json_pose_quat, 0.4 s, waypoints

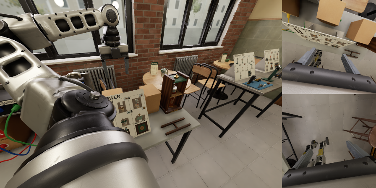R 323 -302 327, 0 0 -100, 0 -100 0, 110. L 195 501 411, 1 0 -100, 100 -9 1, 85. Base. Head 60 35. Camera 82 76 589, 41 71 -58, 87 -50 0
{"right": {"position": [0.323, -0.302, 0.327], "rotation": [0.000, 1.000, 0.000, 0.001], "gripper": 0.110}, "left": {"position": [0.195, 0.501, 0.411], "rotation": [0.000, 0.739, 0.674, 0.004], "gripper": 0.085}, "base": [0.000, 0.000, 0.000], "head": [1.051, 0.618]}

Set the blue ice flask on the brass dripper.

{"right": {"position": [0.325, -0.302, 0.326], "rotation": [0.000, 1.000, 0.000, 0.000]}, "left": {"position": [0.197, 0.501, 0.411], "rotation": [-0.001, 0.739, 0.674, 0.003]}, "base": [0.001, 0.000, 0.040], "head": [1.049, 0.618]}
